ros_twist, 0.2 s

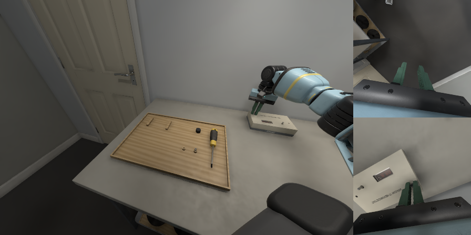R 522 -659 61, 1 2 -100, 83 56 2, 7. L 518 537 105, -1 1 -100, 0 100 1, 30. Base. Head -25 36. Camera 211 -37 420, 73 -34 -59, -42 -91 0

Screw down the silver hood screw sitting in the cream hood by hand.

right_twist: {linear: {x: 0.002, y: 0.002, z: 0.005}, angular: {x: 0.04, y: 0.06, z: -2.10}}
right_gripper: {position: 0.000}
left_twist: {linear: {x: 0.000, y: 0.000, z: 0.000}, angular: {x: 0.00, y: 0.00, z: 0.00}}
left_gripper: {position: 0.030}
cmd_vel: {linear: {x: 0.000, y: 0.000}, angular: {z: 0.00}}
head: {pan: 0.00, tilt: 0.00}
